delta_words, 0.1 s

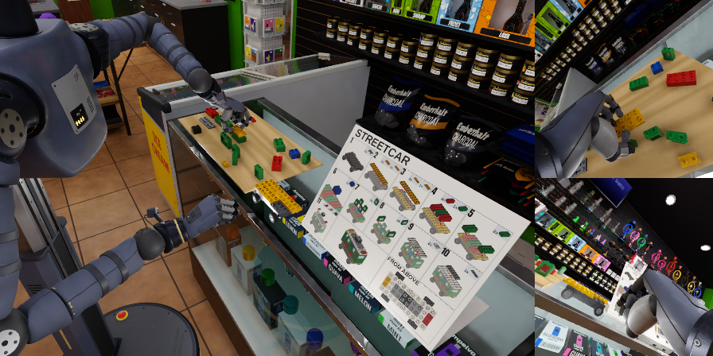R -77 601 696, 77 50 39, 45 -87 22, 0, tips 21 44 80, 18 47 124, 6 43 74, -10 40 66, -22 39 60. L -105 589 1114, 2 100 0, -84 1 -54, 15, tips 17 -26 106, 17 -68 108, 6 -44 68, -10 -41 61, -22 -40 55. Base. Camera 674, 0 58 82, 100 0 0

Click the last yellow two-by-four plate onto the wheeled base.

R right 0 tipaway 0t500501500i499501501m500500500r500500500l500500500 L right 27 down 1 near 46 tipnear 1 cw 1 close 3t500499500i500504499m500500500r500500500l500500500 B500500500
